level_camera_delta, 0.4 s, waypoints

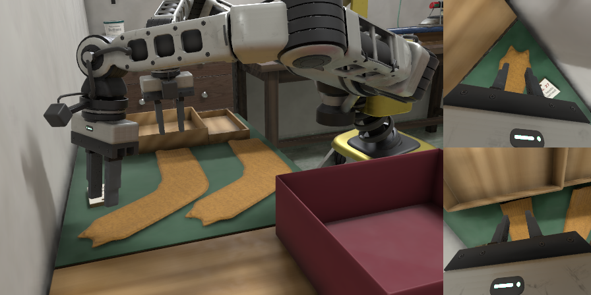R -130 283 869, 0 100 0, 96 0 29, 34. L -200 283 553, -13 98 -15, -75 0 66, 34. Base. Camera 350, -2 36 93, 100 5 0

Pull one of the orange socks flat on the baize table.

R501552500500501500500 L500549500500500500500 B500500500
